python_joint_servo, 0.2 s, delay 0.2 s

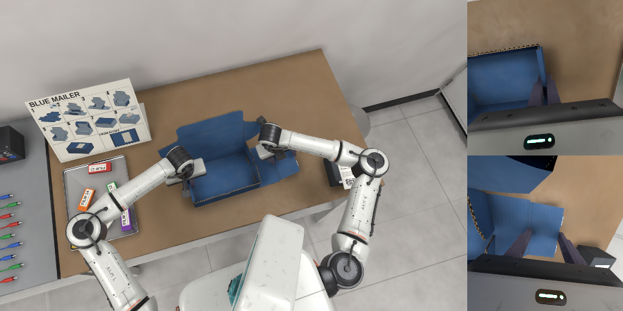R joints 89 44 -88 102 -101 107 -124, 462 -284 29, 0 -32 -95, -1 -95 32, 70. L joints 99 23 -98 93 -83 85 -111, 465 73 34, 1 1 -100, 0 100 1, 9. Torso joints 307. Base. Camera 97 40 1181, 35 -12 -93, -31 -95 1
right.servo_j([1.548, 0.773, -1.539, 1.777, -1.763, 1.862, -2.157])
right.gripper.move(0.070)
left.servo_j([1.727, 0.402, -1.713, 1.624, -1.440, 1.486, -1.935])
left.gripper.move(0.009)
torso.move(0.307)
base.move(0.000, 0.000, 0.000)

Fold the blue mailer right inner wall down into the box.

right.servo_j([1.716, 0.648, -1.744, 1.736, -1.668, 1.840, -2.085])
right.gripper.move(0.067)
left.servo_j([1.718, 0.393, -1.729, 1.612, -1.438, 1.466, -1.941])
left.gripper.move(0.007)
torso.move(0.305)
